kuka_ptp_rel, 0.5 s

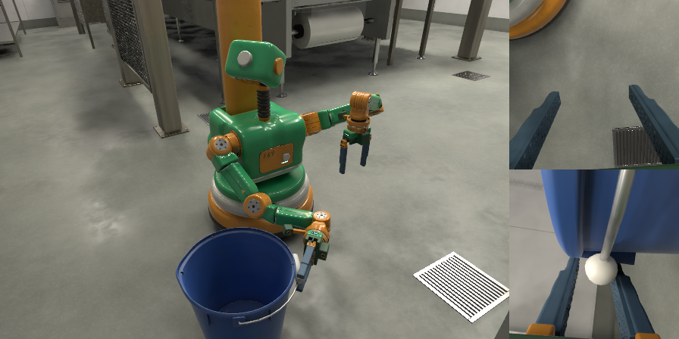R joints 48 -7 -45 53 -64 -90 -7, 549 -192 238, 64 -77 2, -3 -6 -100, 34. L joints 120 62 -84 119 119 -110 63, 277 208 289, 0 0 -100, 0 100 0, 80. Torso joints 16. Camera 1009 -536 893, -76 39 -52, 48 88 -4

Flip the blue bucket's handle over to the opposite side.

R: PTP_REL {A1 0.05, A2 -0.10, A3 -0.03, A4 -0.27, A5 -0.01, A6 0.02, A7 0.00}
R: GRIP(23.9)
